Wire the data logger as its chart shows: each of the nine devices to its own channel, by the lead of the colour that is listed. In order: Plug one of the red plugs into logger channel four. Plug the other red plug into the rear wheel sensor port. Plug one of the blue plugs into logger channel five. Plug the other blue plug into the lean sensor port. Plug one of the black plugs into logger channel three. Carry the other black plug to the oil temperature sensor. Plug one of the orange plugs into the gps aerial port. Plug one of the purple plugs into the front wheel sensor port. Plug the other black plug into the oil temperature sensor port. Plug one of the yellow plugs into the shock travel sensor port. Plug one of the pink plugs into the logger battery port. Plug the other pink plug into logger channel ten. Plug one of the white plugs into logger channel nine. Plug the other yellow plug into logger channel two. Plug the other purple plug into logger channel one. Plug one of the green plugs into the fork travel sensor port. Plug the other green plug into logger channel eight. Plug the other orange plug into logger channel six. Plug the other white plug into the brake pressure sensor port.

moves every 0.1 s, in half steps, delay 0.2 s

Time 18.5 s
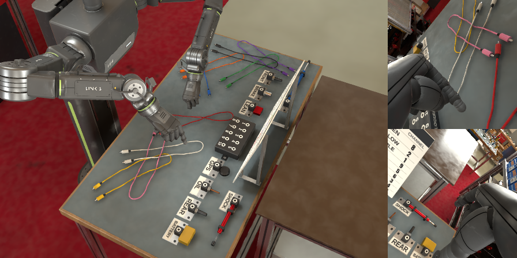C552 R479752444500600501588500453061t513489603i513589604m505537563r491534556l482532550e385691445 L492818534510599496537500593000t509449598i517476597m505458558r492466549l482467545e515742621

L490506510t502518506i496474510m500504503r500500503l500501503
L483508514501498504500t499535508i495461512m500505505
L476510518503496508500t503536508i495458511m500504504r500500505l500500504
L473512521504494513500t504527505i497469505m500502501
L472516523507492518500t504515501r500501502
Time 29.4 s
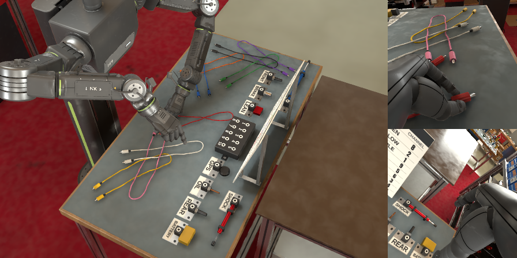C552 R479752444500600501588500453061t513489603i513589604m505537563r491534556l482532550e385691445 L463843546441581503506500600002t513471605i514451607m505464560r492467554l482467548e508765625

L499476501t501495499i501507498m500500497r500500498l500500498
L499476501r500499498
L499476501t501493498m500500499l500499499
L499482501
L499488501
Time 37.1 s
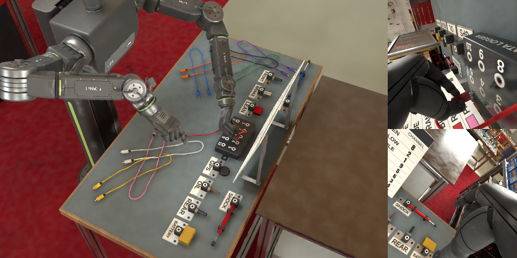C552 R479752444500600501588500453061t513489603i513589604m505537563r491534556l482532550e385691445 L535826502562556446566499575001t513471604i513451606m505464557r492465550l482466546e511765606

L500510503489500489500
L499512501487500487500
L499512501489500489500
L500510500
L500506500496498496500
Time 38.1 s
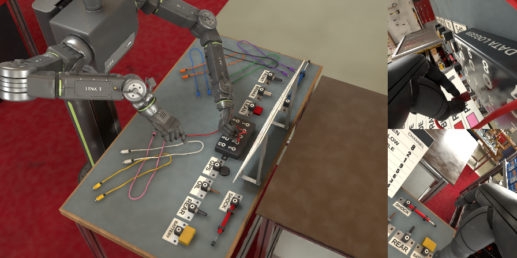C552 R479752444500600501588500453061t513489603i513589604m505537563r491534556l482532550e385691445 L536828502567545442566500576001t513471604i513451606m505464557r492465550l482466546e505776610

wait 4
L499504504
L499508504
L499510504
L497510503
L497510503
L496510504
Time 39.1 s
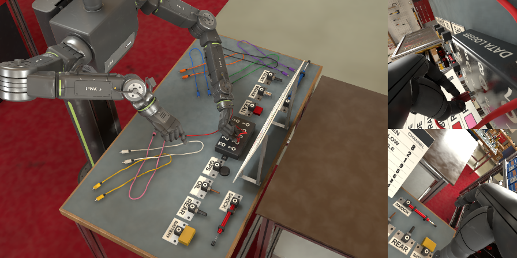C552 R479752444500600501588500453061t513489603i513589604m505537563r491534556l482532550e385691445 L535829502567545442565500576001t513471604i513451606m505464557r492465550l482466546e504777610

L496512504
L497512503
L499510501
Lt503493498i501508498
hold
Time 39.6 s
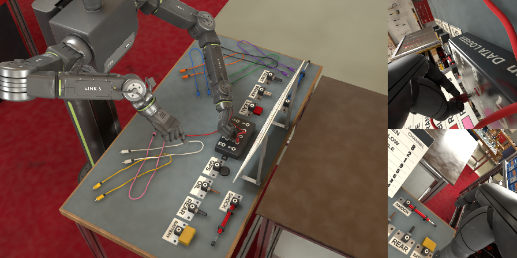C552 R479752444500600501588500453061t513489603i513589604m505537563r491534556l482532550e385691445 L535831502567545441566500575000t511470604i513451606m505464557r492465550l482466546e503779610

Lt504492497i501509497m500499499r500500499l500500499
Lm500499498r500499498
Lt504492498
Ll500500499
Lt504490497i502510496
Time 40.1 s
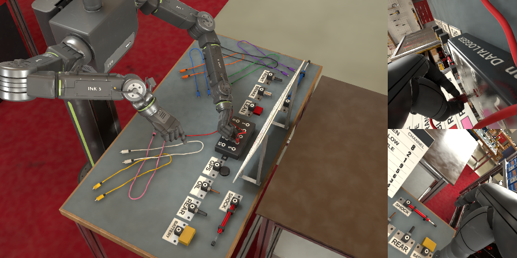C552 R479752444500600501588500453061t513489603i513589604m505537563r491534556l482532550e385691445 L535831502567545441566500575000t512470604i513452606m505462555r492465549l482466545e503779610

Lt504485494i503516494m500500499
Lt504483493i503517493r500500499l500499499
Lt504483494m500500498
Lt504484494i503518493
L500506503r500499499
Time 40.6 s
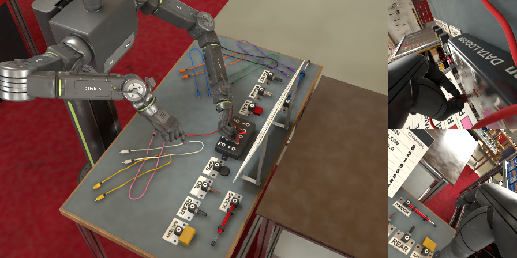C552 R479752444500600501588500453061t513489603i513589604m505537563r491534556l482532550e385691445 L535831502567545442566500575000t512469604i513452606m505462554r492464548l481465543e503779610

L500510503
Lt502489496i503515494
L503510500t500497499i501506498m500500501
Lt500499500i500504498m500500502r500501502l501501501
L501510499t499503501i497500500m500501509r500503508l501502507
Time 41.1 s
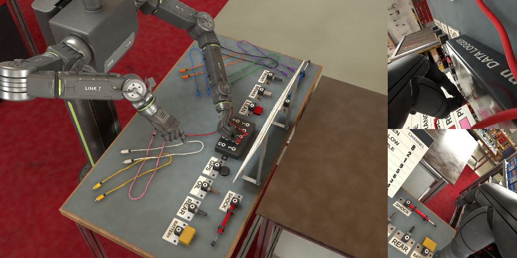C552 R479752444500600501588500453061t513489603i513589604m505537563r491534556l482532550e385691445 L535832503567545442566500575000t514465603i517458605m505462553r492464547l481465543e503779610

Lt500497499i500505498m500501507r500502507l501502505
Lm500500504r500501503l500501503
Lm500500499r500499499l500500499
Lm500500498
Lm500500498r500500498
Li500504498
Lt500501500i499499500m500500501r500501500
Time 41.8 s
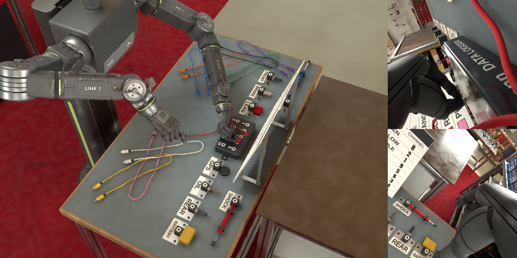C552 R479752444500600501588500453061t513489603i513589604m505537563r491534556l482532550e385691445 L534833503567545441566500575000t513466603i515458604m505463558r492466552l482467547e502780609

Lt500508501i499491501m500500503r500500502l500500501
Lt500513501i499485501m500500504r500501503l500500503
Lt500513501i499484501r500500502
Lt500507500i499488500r500500502
Lt500503500i499496500
hold
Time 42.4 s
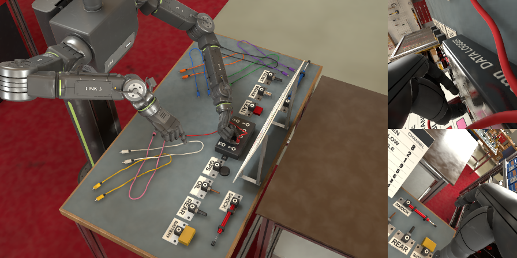C552 R479752444500600501588500453061t513489603i513589604m505537563r491534556l482532550e385691445 L535833502567545442566500576011t513477604i513445605m505463562r492467554l482467549e502780609

Li500501500
Li500501500
L499500501
L499498501
L500496503
L501494501501500501500
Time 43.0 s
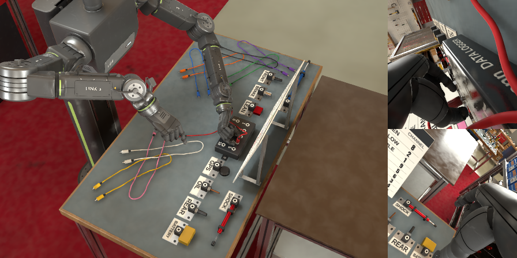C552 R479752444500600501588500453061t513489603i513589604m505537563r491534556l482532550e385691445 L535833502567545442565500576016t513480604i513441605m505463562r492466555l482467550e502780609

L503492500503500503500
L504490499504500504500
L506490497504500507500
L508490497506500508500
L508494497507500510500
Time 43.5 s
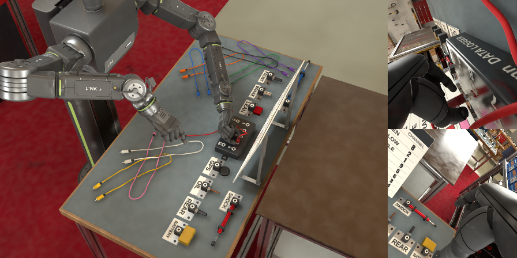C552 R479752444500600501588500453061t513489603i513589604m505537563r491534556l482532550e385691445 L535832502567547442566500576016t513480604i513441605m505463562r492466555l482467550e504777609

L508494494507500507500
L507496493506500506500
L506498494504500504500
L504500499
hold
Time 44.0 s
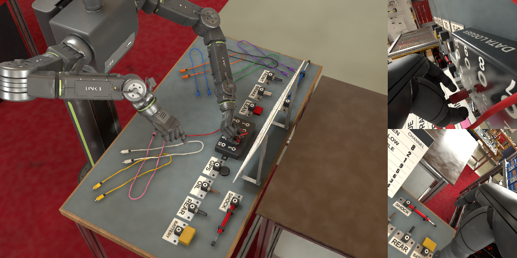C552 R479752444500600501588500453061t513489603i513589604m505537563r491534556l482532550e385691445 L537830501564554445566500576016t513480604i513441605m505463562r492466555l482467550e509770605

hold
hold
L496502501t500499500i500501500
L494500503t500494499i500506499m500500499r500500499l500500499
L494500503t500496500i500504500m500500501r500500501l501500500
L494498503m499500500r499500500
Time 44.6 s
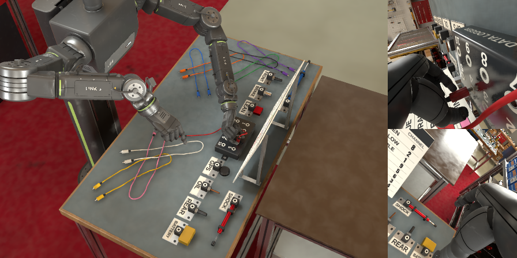C552 R479752444500600501588500453061t513489603i513589604m505537563r491534556l482532550e385691445 L538830500563555445565500576015t513480604i513441605m505463562r492466555l482467550e509769604

Lt500501501m500500501r500500501
L497500503t500499500i500502500
Lt500493498i501507498m500500498r500500498l500500498
Lt500499500i500501500m499500500r499500500l499500500
Li500498500m500500501r500500501
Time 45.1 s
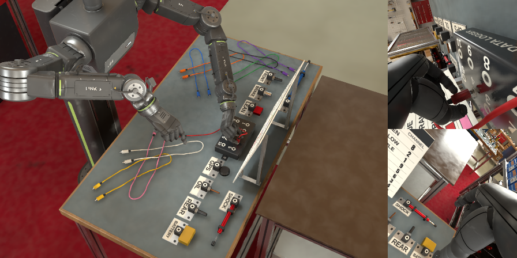C552 R479752444500600501588500453061t513489603i513589604m505537563r491534556l482532550e385691445 L537830501563555445565500576009t513476604i513446605m505463562r492466556l483467550e509769605

Lm500500501r500500501l500500501
Lt500499500i500501500
Lt500495500i500503500
hold
Lt500496500i500503500
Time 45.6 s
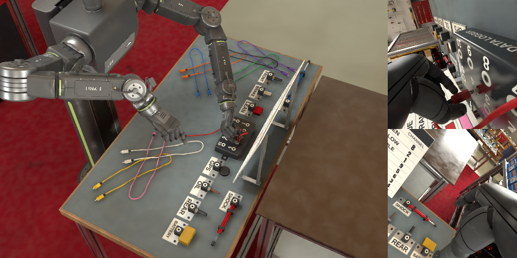C552 R479752444500600501588500453061t513489603i513589604m505537563r491534556l482532550e385691445 L537830501563555445565500576006t513474604i513447605m505463562r492466556l482467550e509769605

Lt500499500i500504500
Lt500497499i500502499
Lt501493498i501506498m500500498r500500498l500500499
Lt501488496i501509497m500500497l500500498
Li502510497r500500497l501500498
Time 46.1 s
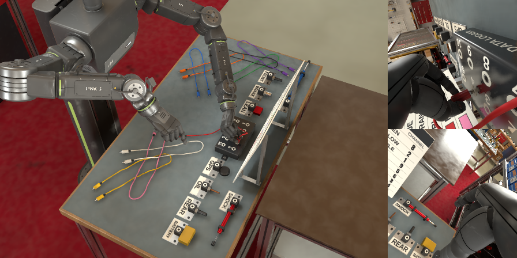C552 R479752444500600501588500453061t513489603i513589604m505537563r491534556l482532550e385691445 L537830501563555445565500576002t513471604i513449605m505463562r492466555l482467550e509769605

Lt501488496m500500497l501500498
Li502511496r500500498l501500498
Lm500500497r500500498
Lr500500498l500500498
hold
Lm500500498r500500498l500500498
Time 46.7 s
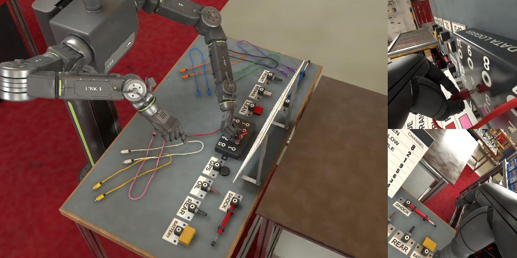C552 R479752444500600501588500453061t513489603i513589604m505537563r491534556l482532550e385691445 L537830501563555445565500576001t513470604i514450605m505463556r492467551l482467545e509769605

L497502503
L497500506
L496500507m500500498r500499498l500499499
hold
L496502504
L496502504m500499499r500499499l500499499
hold
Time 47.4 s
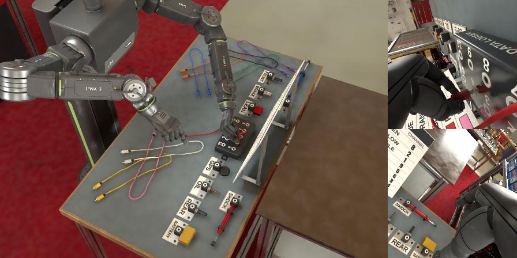C552 R479752444500600501588500453061t513489603i513589604m505537563r491534556l482532550e385691445 L537829501563555445565500576001t513470604i513450605m505463554r492466548l482466544e509769606

hold
hold
Lt502487495i502513495r499499500
Lt503482493i503518493
Lt503481492i504519492
hold
